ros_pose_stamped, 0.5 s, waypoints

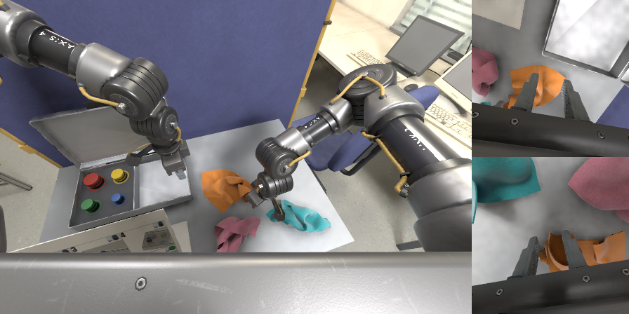R 362 -78 37, 16 12 -98, -60 80 0, 35. L 394 171 191, 0 1 -100, 93 37 0, 36. Base. Head 0 56. Camera 121 0 670, 56 0 -83, 0 -100 0
right_pose: {position: {x: 0.3625, y: -0.0777, z: 0.0372}, orientation: {x: -0.314, y: 0.944, z: 0.032, w: 0.096}}
right_gripper: {position: 0.0348}
left_pose: {position: {x: 0.3943, y: 0.1708, z: 0.1909}, orientation: {x: -0.559, y: -0.829, z: -0.003, w: 0.001}}
left_gripper: {position: 0.0357}
base: {forward: 0.0000, left: 0.0000, turn_left: 0.000}
head: {pan: -0.002, tilt: 0.981}

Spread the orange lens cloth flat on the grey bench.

right_pose: {position: {x: 0.3682, y: -0.0736, z: 0.0156}, orientation: {x: -0.313, y: 0.944, z: 0.033, w: 0.097}}
left_pose: {position: {x: 0.3948, y: 0.1709, z: 0.1915}, orientation: {x: -0.555, y: -0.832, z: -0.003, w: 0.000}}
base: {forward: 0.0001, left: 0.0000, turn_left: 0.001}
